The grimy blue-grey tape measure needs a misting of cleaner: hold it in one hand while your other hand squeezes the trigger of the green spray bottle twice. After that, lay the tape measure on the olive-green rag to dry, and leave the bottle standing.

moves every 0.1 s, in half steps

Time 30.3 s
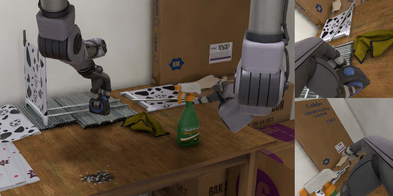C520 R548607571441526576572475564096t515488623i526605624m505607625r484606622l461599605e556560451 L459627608500600501451501413026t515477624i522436625m505436625r488437621l469439610e445552511

B501498500
B507492500
B516482500
R506498503 B526471501
B534463501
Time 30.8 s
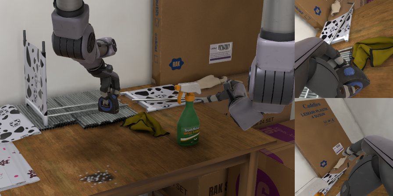C520 R559607577441526576572475564096t515488623i526605624m505607625r484606622l461599605e564560455 L469627613500600501451501413026t515477624i522436625m505436625r488437621l469439610e453552515

B538459501
B539457501
B536460501
B531465500
Lt503461484 B524474500
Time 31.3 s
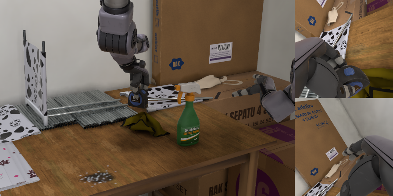C520 R585606591441526576572474565096t515488623i526605624m505607625r484606622l461599605e590560470 L495627628500600501451501413026t515477624i522436625m505436625r488437621l469439610e479552530

B514485500
hold
hold
hold
hold
